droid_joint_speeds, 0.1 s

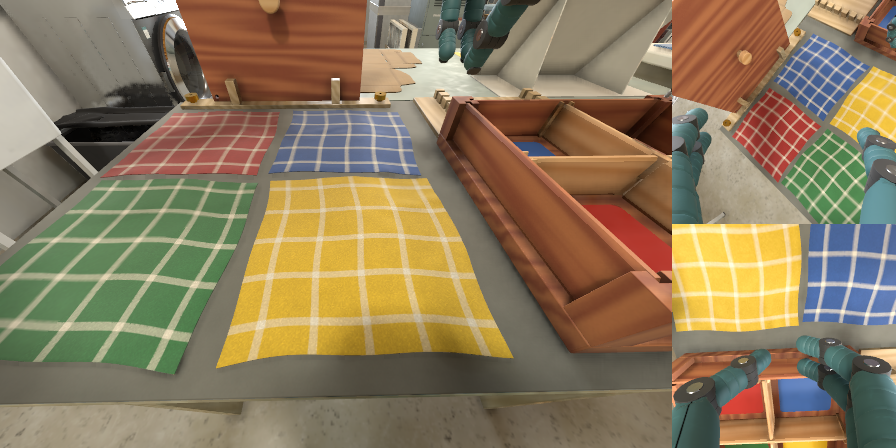R joints 111 57 -93 105 -76 75 -113, 451 -125 174, 0 0 -100, 100 2 0, 22, tips 0 -20 145, 12 19 146, -12 19 147. L joints 108 81 -61 113 -81 77 -85, 491 184 394, 50 -27 -83, -76 -59 -27, 126, tips 0 75 145, 12 -74 147, -12 -74 147. Torso joints 470. Base. Head 0 48. Camera 187 0 219, 67 0 -74, 0 -100 0

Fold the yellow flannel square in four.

[-0.07, -0.03, -0.03, -0.02, -0.01, -0.04, -0.01, 0.83, 0.000, 0.000, 0.000, 0.000, 0.000, 0.000, 0.000, 0.000, 0.000, 0.02, -0.60, -0.61, -0.10, -0.11, -0.27, -0.85, 0.00, 0.000, 0.000, 0.000, 0.000, 0.000, 0.000, 0.000, 0.000, 0.000, 0.015, 0.000, 0.000, 0.00, 0.00, 0.00]
